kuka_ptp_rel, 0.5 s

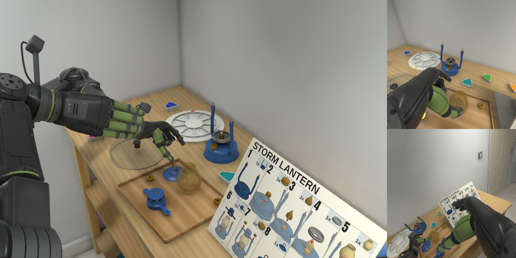R joints 118 34 -61 126 -104 93 -44, 378 -7 452, 34 73 -60, 91 -41 2, 96, tips 15 -12 123, 21 106 124, 4 106 125, -13 107 122, -28 104 102. L joints 83 63 -86 128 33 -89 144, 513 267 157, 59 -29 -75, -44 -90 0, 49, tips 15 -3 125, 16 -91 125, 6 -43 74, -10 -40 66, -21 -39 60. Torso joints 356. Base. Camera 476 -766 870, 8 85 -53, 99 -10 -2

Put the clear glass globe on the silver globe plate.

L: PTP_REL {A1 -4.20, A2 -3.71, A3 -1.59, A4 -5.18, A5 -4.99, A6 2.86, A7 1.78}
L: GRIP(42.5)
L: SET_thumb({thumb_x 0.1, thumb_y -3.2, thumb_z 0.0})
L: SET_index({index_x 0.0, index_y 3.9, index_z 0.0})
L: SET_middle({middle_x 0.0, middle_y -1.0, middle_z -0.1})
